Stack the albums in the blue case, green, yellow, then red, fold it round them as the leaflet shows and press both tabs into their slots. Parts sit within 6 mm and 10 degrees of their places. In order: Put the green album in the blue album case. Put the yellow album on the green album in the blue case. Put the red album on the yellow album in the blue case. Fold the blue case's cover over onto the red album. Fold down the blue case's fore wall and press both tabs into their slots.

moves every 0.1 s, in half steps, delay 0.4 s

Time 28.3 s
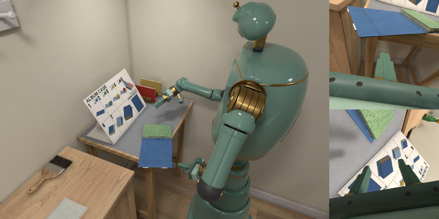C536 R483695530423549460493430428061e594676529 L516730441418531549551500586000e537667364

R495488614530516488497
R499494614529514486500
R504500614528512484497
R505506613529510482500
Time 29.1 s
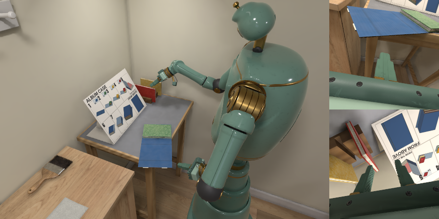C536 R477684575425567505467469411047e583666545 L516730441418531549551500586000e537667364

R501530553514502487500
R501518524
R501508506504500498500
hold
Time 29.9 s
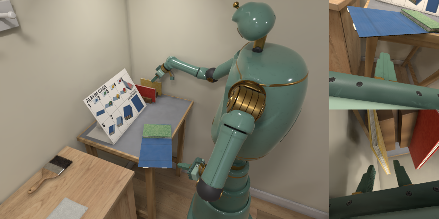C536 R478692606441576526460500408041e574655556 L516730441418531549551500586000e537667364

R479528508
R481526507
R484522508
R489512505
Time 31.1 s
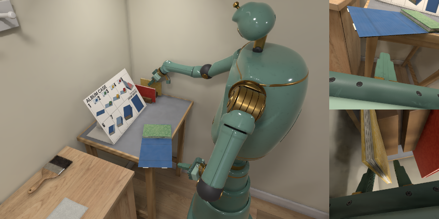C536 R471700608441576526460500408034e564649555 L516730441418531549551500586000e537667364

R500478500
R500454500
R500428496
R503412488500500504500
R508404472499500507500
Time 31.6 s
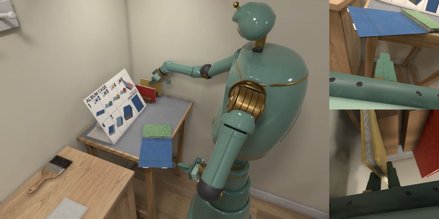C536 R471701608441576526460500408014e564649555 L516730441418531549551500586000e537667364

R513406454498500510500
R516412437497500512500
R518420427495500513500e519534475
R520432417493498512500
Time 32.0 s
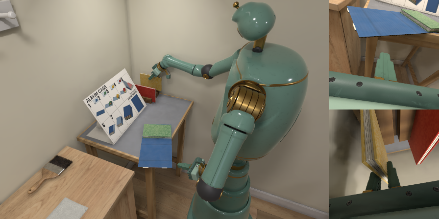C536 R472687607440576526460500408014e567650556 L516730441418531549551500586000e537667364

R520444408490494511500
R522462398486492511500
R521482392483490510500
R519508391478488510500
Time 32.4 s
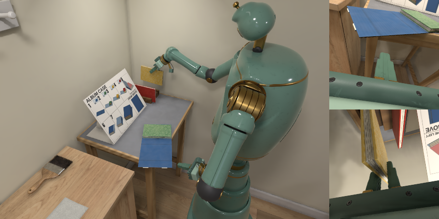C536 R475669595435571525459495409014e573656553 L516730441418531549551500586000e537667364

R514530391474486510500
R512546396470484508500
R510556400470484508500
R507562403468482507500e534530450
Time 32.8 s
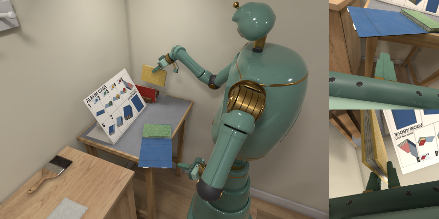C536 R480661575428568516464483408014e577663546 L516730441418531549551500586000e537667364

R506562406467482505500e530524452
R507560408466482503500e526520457
R507558408468482502500e521516461
R507554408467482500500e518514463
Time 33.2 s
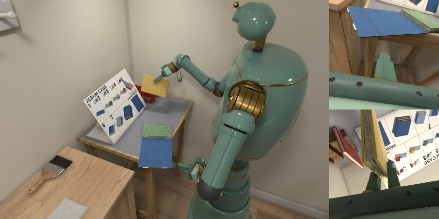C536 R483669554423564495475464410014e584671537 L516730441418531549551500586000e537667364

R508550405466482499500e513510463
R508546401466484499500e510508460
R510542400468484498500e508506461
R511544408470484497500e503506465
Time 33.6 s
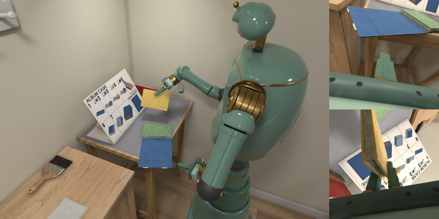C536 R484682534424558470488442419014e590676527 L516730441418531549551500586000e537668364

R508546421471486496500e499504470
R506544448480492496500
R505538478490496498500
R504522494496498500500
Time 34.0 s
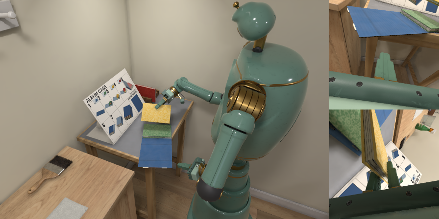C536 R485693513429548448496424435014e592677519 L516730441418531549551500586000e537667364

hold
hold
hold
hold
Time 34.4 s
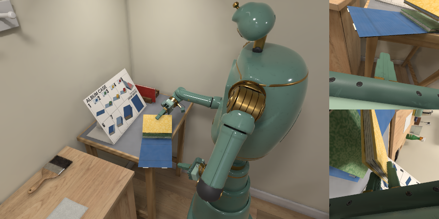C536 R487702501434541437499416446014e592678514 L516730441418531549551500586000e537668364

R498508505
R495516509500502500500
R495518509
R499514503500502500506
R500506500
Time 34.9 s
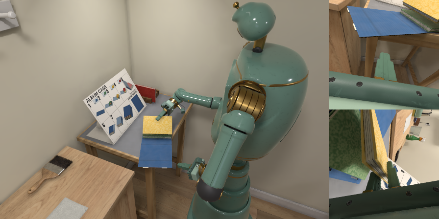C536 R487703501435541436499415447014e592678514 L516730441418531549551500586000e537668364

R502502499500500500515
R500500500500500500507
hold
hold
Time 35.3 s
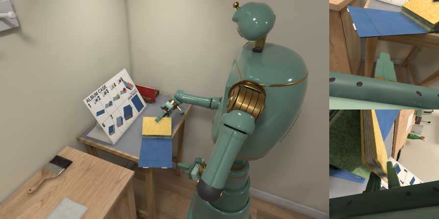C536 R486707502434541437499415447014e591678514 L516730441418531549551500586000e537668364

R502498499500500500523
hold
R500500500
hold
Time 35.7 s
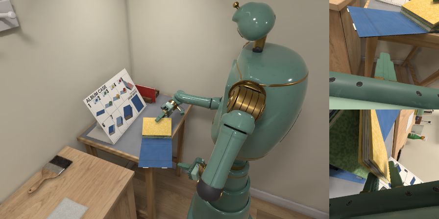C536 R486707502434541437499415447021e591678514 L516730441418531549551500586000e537668364

R500500500500500500526
hold
hold
hold
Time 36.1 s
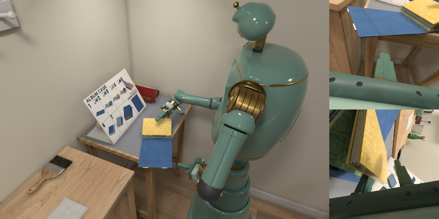C536 R486707502434541437499415447044e591678514 L516730441418531549551500586000e537668364

R501498502500500500517
R502498513
R502498523
R503498530
R502498532
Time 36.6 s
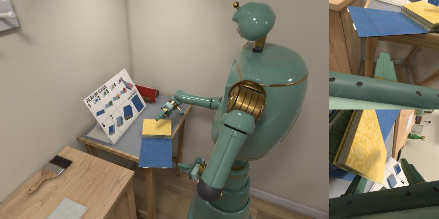C536 R486707502434541437498415447070e591678514 L516730441418531549551500586000e537668364

R501498530
R503500525
R503498516
hold
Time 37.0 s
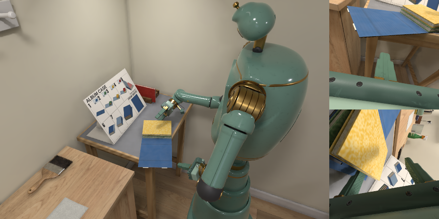C536 R486707506434541437499415447088e591678517 L516730441418531549551500586000e537668364

hold
hold
R493498495
R486498489
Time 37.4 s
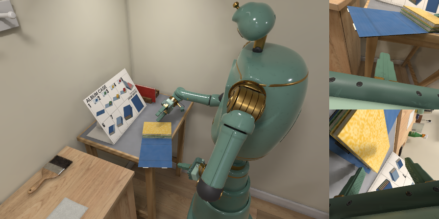C536 R487707512434541437498415447087e590677520 L516730441418531549551500586000e537668364

R489498486
R497500484
R501500484e498502483
R502500486
R500498491
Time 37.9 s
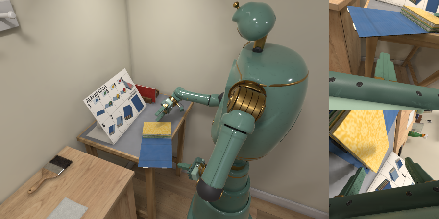C536 R485706511434541437499415447087e589677520 L516730441418531549551500586000e537668364

hold
R500498509
R500500518
hold
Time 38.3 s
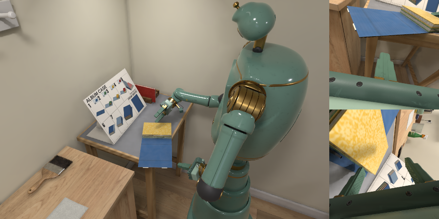C536 R485706507434541437498415447088e589677517 L516730441418531549551500586000e537667364

hold
hold
R496496520506502499496
R491492542514506498489
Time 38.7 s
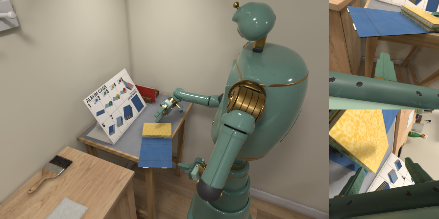C536 R485706509434541437499415447087e588677518 L516730441418531549551500586000e537667364

R486486567523510493500
R481478585530512492492
R476466589531512492500
R475456585533512491493e472482538
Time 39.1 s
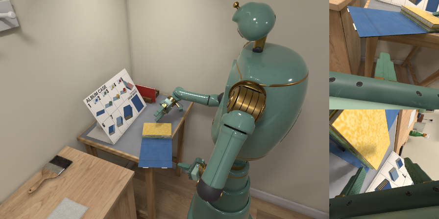C536 R484706512433543439498417444076e588677519 L516730441418531549551500586000e537668364

R474450584534512492500e467480534
R475450583534512492495
R478454584534512492500
R481460585534512492496
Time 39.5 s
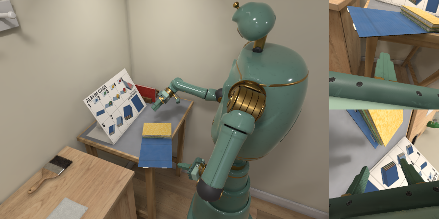C536 R480700529432558455488431429061e585674527 L516730441418531549551500586000e537667364

R483468590536512492500
R486476591534512492495
R488484590534512492500
R488494590534512492495
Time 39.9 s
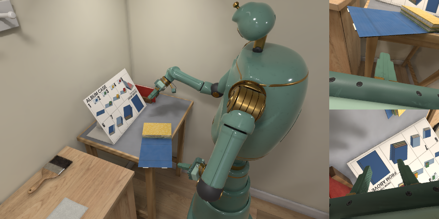C536 R475690547433570477478451416052e579670535 L516730441418531549551500586000e537667364

R489508587535510494500
R489520579535510494500
R490526558529510495500
R491526536521506497500
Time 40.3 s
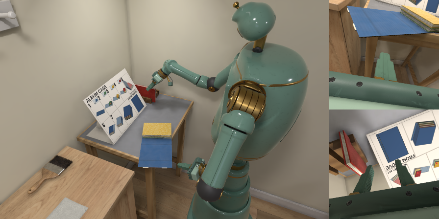C536 R471686567436577502468475409042e573664542 L516730441418531549551500586000e537667364

R496518515
R499508503504502498503
hold
R499500498500500500495
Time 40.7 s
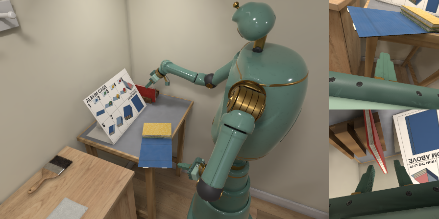C536 R469690581440577523461497408043e570660546 L516730441418531549551500586000e537667364

hold
hold
hold
R493510503
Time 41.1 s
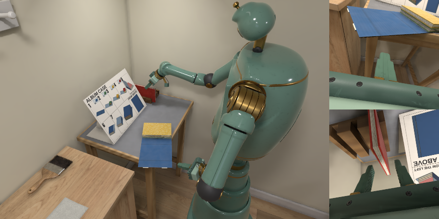C536 R468692582441577526460501408046e569659546 L516730441418531549551500586000e537667364

R485520510500502500500
R478526510
R478528510
R480526510
R483522510
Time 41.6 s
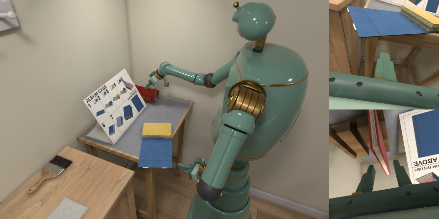C536 R468693583441577526460500408041e568659546 L516730441418531549551500586000e537667364

hold
R496502502
hold
R502500499500500500460
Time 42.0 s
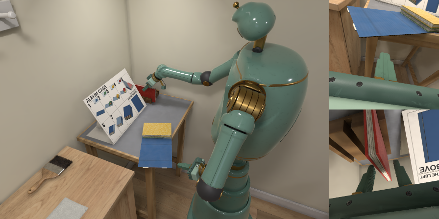C536 R463699585442577526460500409041e563655546 L516730441418531549551500586000e537667364

hold
hold
hold
hold
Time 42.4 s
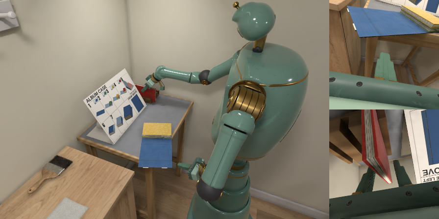C536 R462700586441577526460500408041e561654546 L516730441418531549551500586000e537667364

hold
R500478500
R500454500
R504428498499500503500
R514418493496500506500
R545428483489498510500
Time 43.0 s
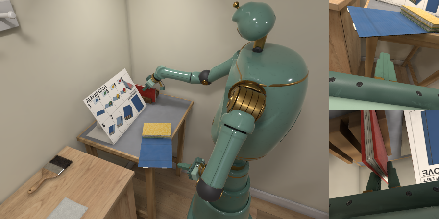C536 R462700586441577526460500408014e562654546 L516730441418531549551500586000e537667364

R573448472483498515500
R589470459479496517500
R590482448477494516500
R582490430474490515500
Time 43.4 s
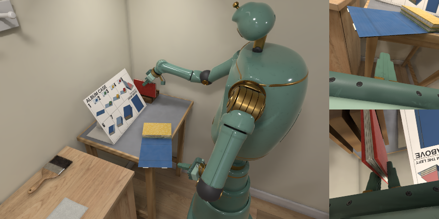C536 R463688585440576525460498409014e564655547 L516730441418531549551500586000e537667364

R568496416472488516500
R551498402471486514500
R535498392468484513500e547526460
R517502388467484509500e530522457
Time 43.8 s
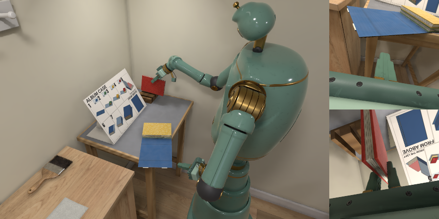C536 R480680577431572513463481409014e581666546 L516730441418531549551500586000e537667364

R505506386467484509500e518518458
R496508386466482508500e510516460
R493510388465480506500e501512460
R488516388466480503500e493510459
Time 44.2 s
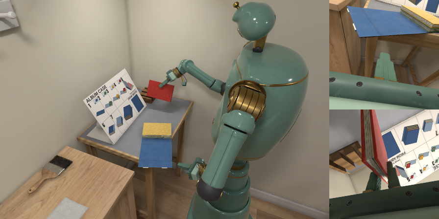C536 R492679558424565492474460412014e596673539 L516730441418531549551500586000e537667364

R486522389468482502500e491510458
R486530392469482500500e488508457
R485536399471484499500e485506459
R486548411474484497500e484504463
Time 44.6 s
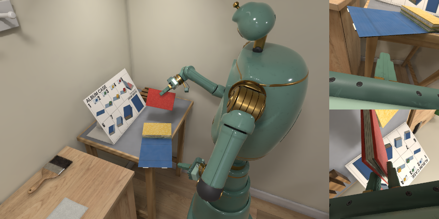C536 R492681534424556468487438422014e598676531 L516730441418531549551500586000e537667364

R492558428478486495500e485502469
R497552457485492496500
R499542480492496497500
R502524495
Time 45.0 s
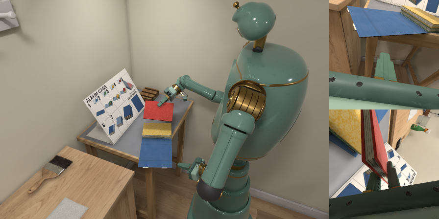C536 R488687512429546447497422437014e595678521 L516730441418531549551500586000e537667364

hold
hold
hold
R496508502
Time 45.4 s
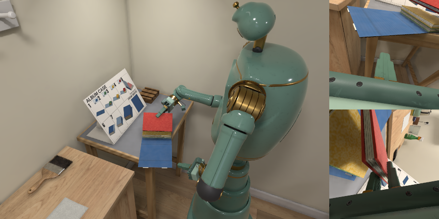C536 R487698501434541437499415447014e593678517 L516730441418531549551500586000e537667364

R492518502
R494518501
R497514499501500502506
R500508500
R500502500500500500515
